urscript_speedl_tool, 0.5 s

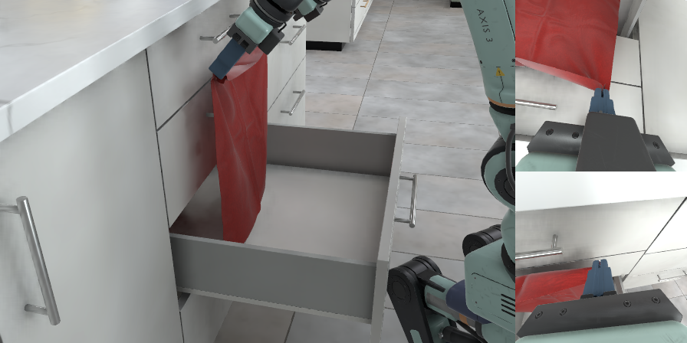R 16 299 1230, -75 56 36, 33 -15 93, 2. L -72 296 908, -63 76 18, -27 0 -96, 2. Camera 1075, -1 48 88, 100 3 0

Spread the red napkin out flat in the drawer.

speedl(in_tool([-0.174, -0.034, 0.114, 0.01, -0.12, 0.01]), a=5) # right
rq_move(255) # right
speedl(in_tool([0.137, 0.002, 0.160, 0.00, 0.00, 0.00]), a=5) # left
rq_move(255) # left
